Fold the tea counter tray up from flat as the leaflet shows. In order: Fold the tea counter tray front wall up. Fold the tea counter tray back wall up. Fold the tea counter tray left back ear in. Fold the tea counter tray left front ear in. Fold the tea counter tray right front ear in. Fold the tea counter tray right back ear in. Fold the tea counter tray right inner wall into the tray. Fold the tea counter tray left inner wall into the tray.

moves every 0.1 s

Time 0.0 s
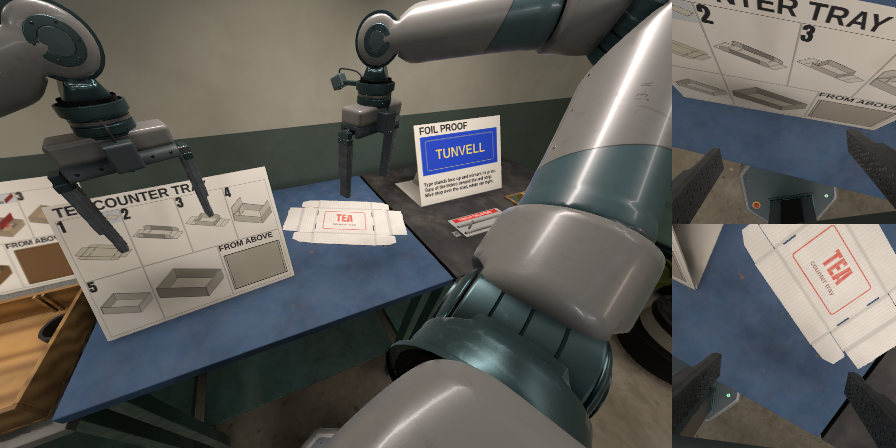C540 R519569364500600500573500569128e599495335 L425569323500600500573500569128e378527256 E457540

R500499498 L500499498
B498497497
B494490488
B488480476
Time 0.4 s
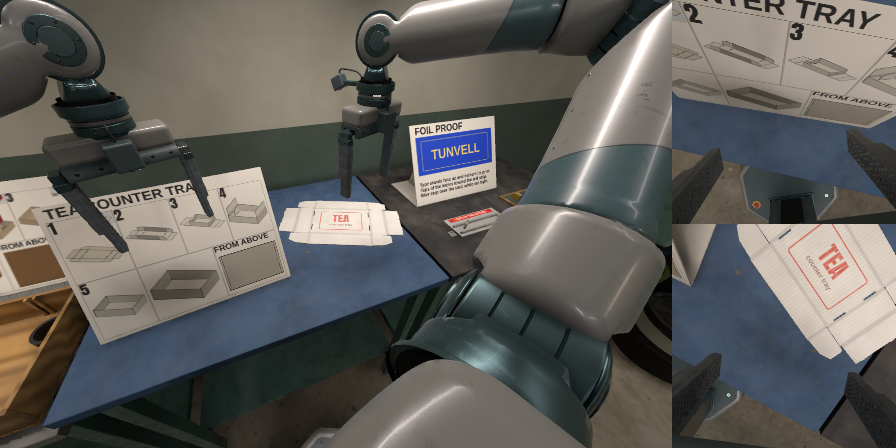C540 R519569364501600500573500569128e598495336 L425569323501600500573500569128e379527255 E457540

L505498500 B482470464
B475461454
B470453444
B466448437
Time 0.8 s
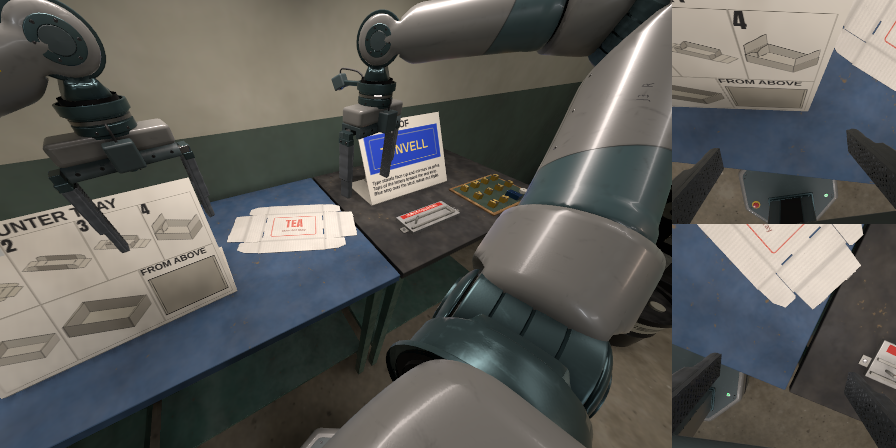C540 R519569363500600500573500569128e594495336 L425569323500600500573500569128e375527252 E457540

B464445433
B463443431
B463443430
B463445432
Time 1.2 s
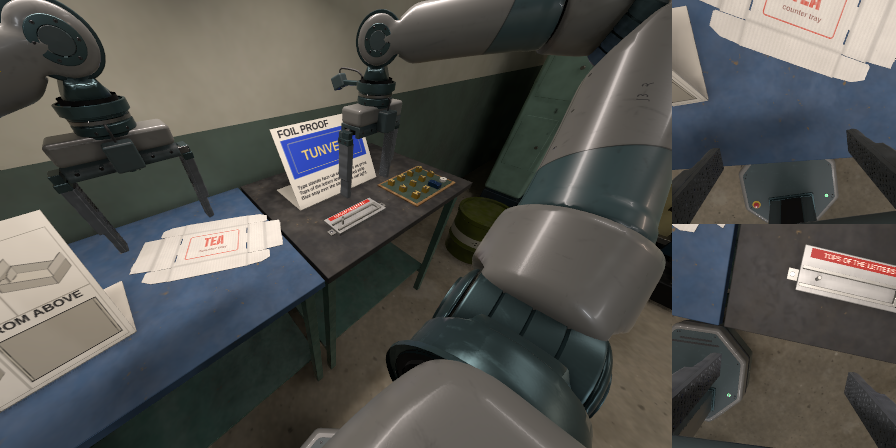C540 R519569363500600500573501569128e592495335 L425569323500600499573500569128e374527252 E457540

B466449436
B470454443
B475461452
B481469463
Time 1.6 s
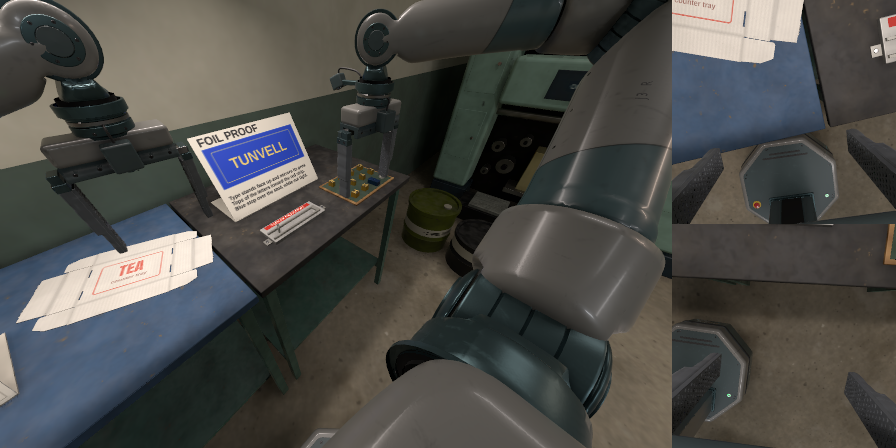C540 R518569363499600500573501569128e594494335 L424568323500600499573501569128e374527253 E457540

B488479475
B494490487
hold
hold
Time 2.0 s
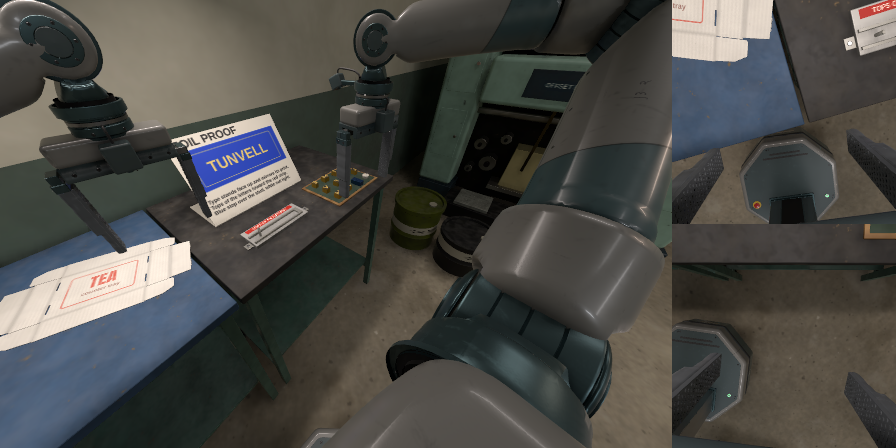C540 R518569363500600500573500569128e598494335 L424569323500600500573500569128e378528256 E457540

hold
hold
hold
hold
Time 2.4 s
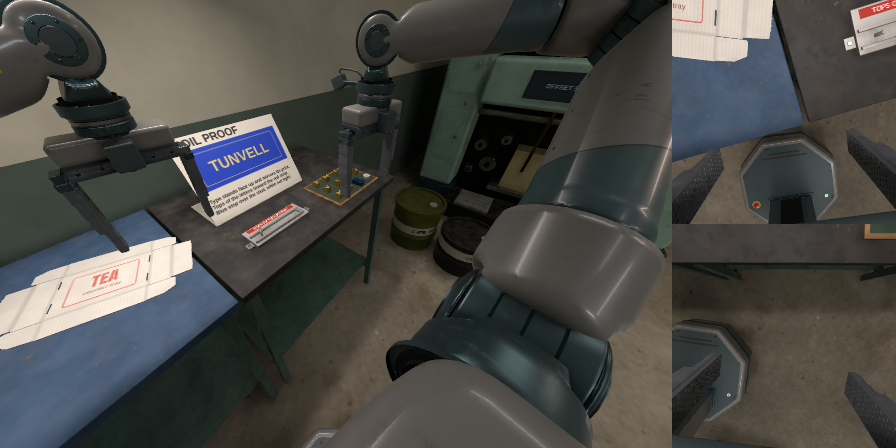C540 R519569364500600500573500569128e599495335 L425569323500600500573500569128e378527256 E457540

hold
hold
hold
hold
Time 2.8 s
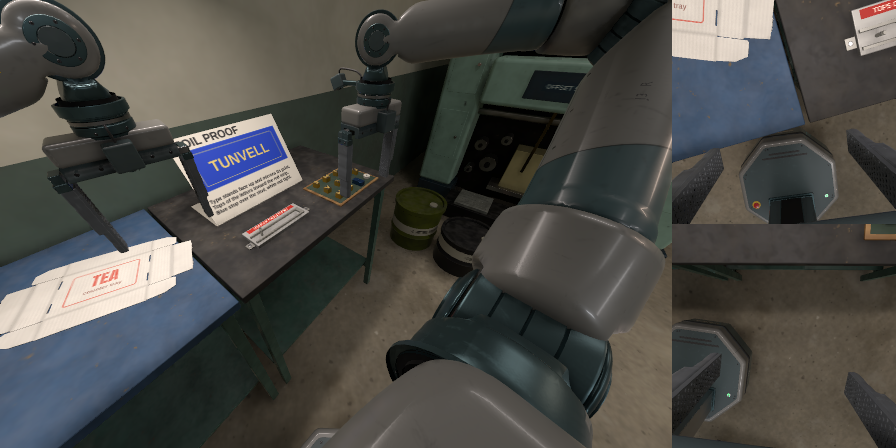C540 R519569364500600500573500569128e599495335 L425569323500600500573500569128e379527256 E457540

R501499499
hold
E504500
E522501
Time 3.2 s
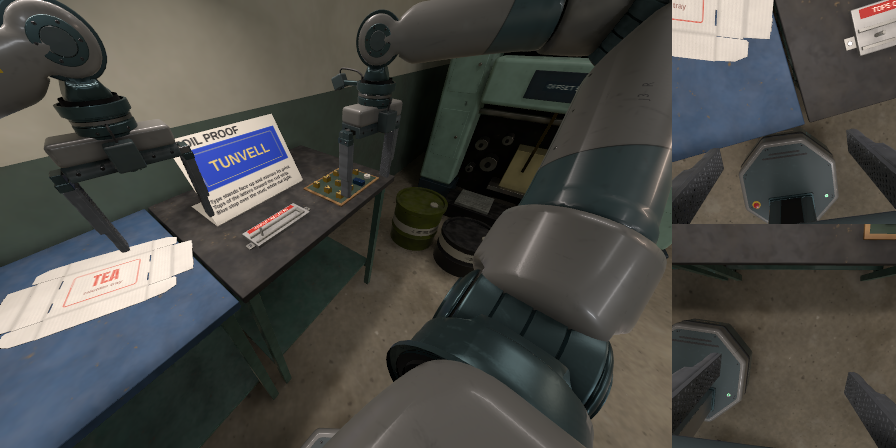C540 R520569364500600500573500568128e600495334 L425569323500600500573500568128e379527257 E457540

E553504
R500499498 E588506
E617508
E632509
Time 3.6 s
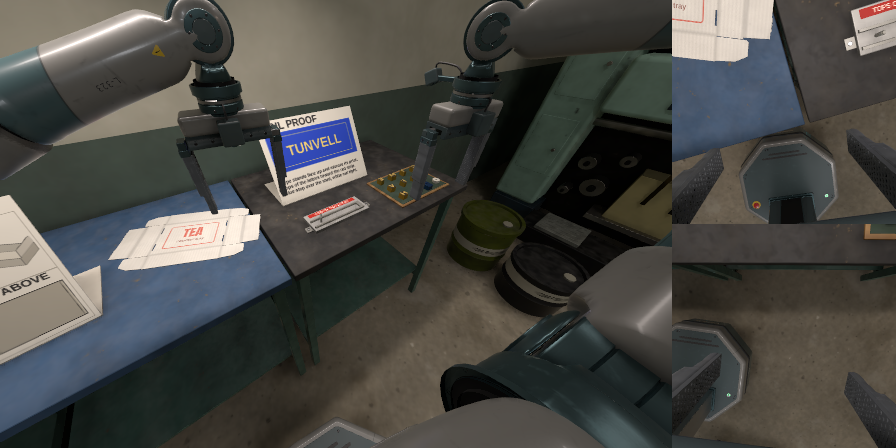C541 R567568348500600500592500538128e632494293 L465568344500600500592500538128e398527298 E477541

E630508
E612507
E579505
hold
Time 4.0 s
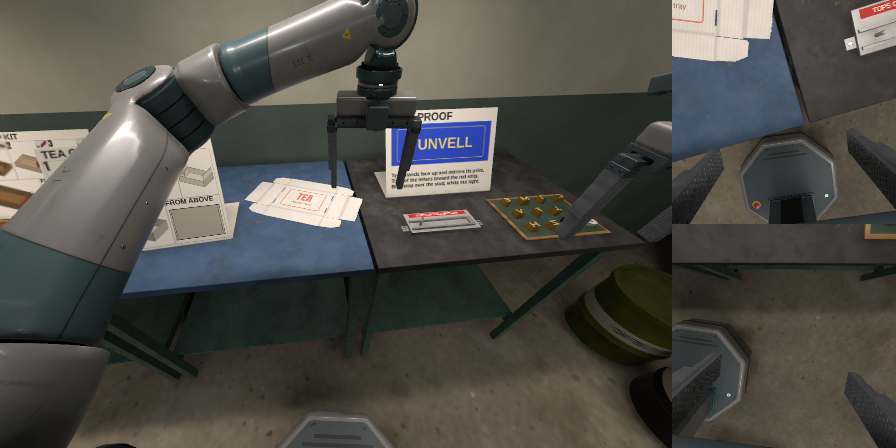C543 R615568307500600500600500494128e649493229 L521567348500600500600500494128e441526336 E503543

hold
hold
hold
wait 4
R499499500501500500500
